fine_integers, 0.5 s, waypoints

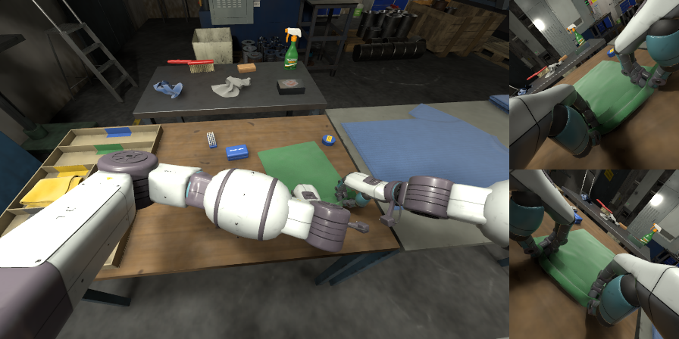R 515 -355 823, 10 2 -99, 92 37 10, 0, tips 24 51 150, 30 72 153, 6 72 152. L 489 -191 823, 10 2 -99, -99 5 -10, 2, tips 23 -51 150, 29 -73 153, 6 -73 152. Base. Head -6 50. Camera 204 -7 1407, 63 -6 -77, -10 -100 0
51524,-35540,82278,17247,25351,1152,46,2402,5109,14959,3007,7198,15282,564,7193,15175,48944,-19057,82251,-21103,22070,-871,209,2288,-5070,14960,2937,-7293,15292,552,-7344,15247,0,0,0,-991,8808

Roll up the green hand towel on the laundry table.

51723,-35560,82078,17229,25331,1013,0,2493,6864,14313,2894,5624,14734,575,6580,15042,49143,-19077,82051,-21103,22081,-863,0,2423,-6909,14295,2890,-5614,14773,619,-6541,15063,6,2,0,-991,8803
